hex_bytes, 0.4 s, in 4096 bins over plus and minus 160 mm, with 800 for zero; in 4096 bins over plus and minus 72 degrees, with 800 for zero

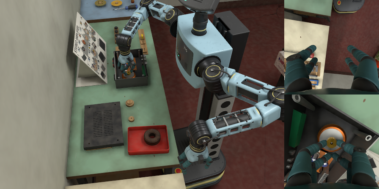R -136 1140 1275, 0 100 0, -84 0 -55, 20, tips 18 -18 131, 19 18 131, -19 8 127, -19 -7 127. L 168 1029 572, 0 100 0, 97 0 25, 76, tips 19 46 131, 19 -46 131, -19 -46 131, -19 46 132. Base. Camera 2030, -3 73 68, 100 4 0

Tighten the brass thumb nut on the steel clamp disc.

850758802804800D73F47800800800800800800800800800800800800800800800800800800533800800800800800800800800800800800800800800800
